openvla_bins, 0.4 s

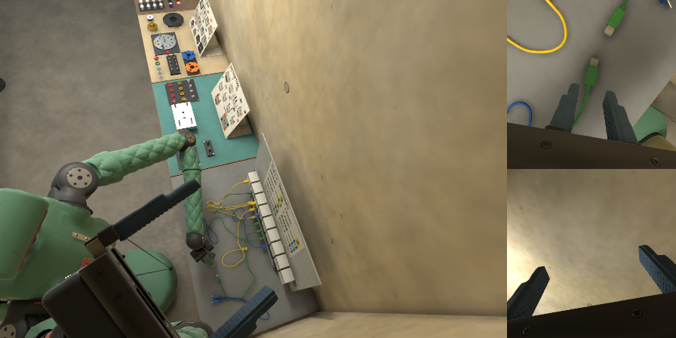R -26 69 246, 76 -54 36, 56 82 5, 110. L -249 477 1471, 14 66 74, -73 57 -37, 31. Base. Camera 2463, 10 -45 -89

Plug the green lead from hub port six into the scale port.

128 127 128 128 128 128 255 128 129 129 128 128 128 71 128 128 128
